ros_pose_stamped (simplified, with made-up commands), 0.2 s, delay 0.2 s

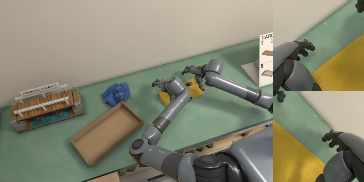R 641 -115 41, 0 0 -100, 99 16 0, 96, tips 17 -34 109, 31 127 109, 6 127 111, -20 127 108. L 628 74 40, 1 0 -100, -100 -5 -1, 96, tips 17 34 109, 31 -126 110, 6 -127 111, -20 -127 107. Camera -50 464 1027, 60 -19 -77, -38 -92 -7
right_pose: {position: {x: 0.6405, y: -0.1148, z: 0.0407}, orientation: {x: 0.648, y: 0.761, z: -0.001, w: 0.002}}
right_gripper: {position: 0.0960}
right_thumb: {thumb_x: 0.0169, thumb_y: -0.0343, thumb_z: 0.1087}
right_index: {index_x: 0.0314, index_y: 0.1267, index_z: 0.1094}
right_middle: {middle_x: 0.0056, middle_y: 0.1271, middle_z: 0.1111}
right_ring: {ring_x: -0.0201, ring_y: 0.1267, ring_z: 0.1076}
left_pose: {position: {x: 0.6282, y: 0.0744, z: 0.0399}, orientation: {x: -0.725, y: 0.689, z: -0.002, w: 0.003}}
left_gripper: {position: 0.0960}
left_thumb: {thumb_x: 0.0170, thumb_y: 0.0336, thumb_z: 0.1091}
left_index: {index_x: 0.0314, index_y: -0.1264, index_z: 0.1096}
left_middle: {middle_x: 0.0056, middle_y: -0.1273, middle_z: 0.1112}
left_ring: {ring_x: -0.0201, ring_y: -0.1274, ring_z: 0.1069}

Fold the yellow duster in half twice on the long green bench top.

right_pose: {position: {x: 0.6352, y: -0.1135, z: 0.0297}, orientation: {x: 0.651, y: 0.759, z: -0.003, w: -0.001}}
right_thumb: {thumb_x: 0.0170, thumb_y: -0.0246, thumb_z: 0.1163}
right_index: {index_x: 0.0299, index_y: 0.1141, index_z: 0.1191}
right_middle: {middle_x: 0.0056, middle_y: 0.1148, middle_z: 0.1201}
right_ring: {ring_x: -0.0188, ring_y: 0.1144, ring_z: 0.1166}
left_pose: {position: {x: 0.6228, y: 0.0765, z: 0.0303}, orientation: {x: -0.725, y: 0.689, z: -0.002, w: 0.003}}
left_thumb: {thumb_x: 0.0170, thumb_y: 0.0208, thumb_z: 0.1183}
left_index: {index_x: 0.0299, index_y: -0.1126, index_z: 0.1194}
left_middle: {middle_x: 0.0056, middle_y: -0.1147, middle_z: 0.1203}
left_ring: {ring_x: -0.0192, ring_y: -0.1144, ring_z: 0.1166}
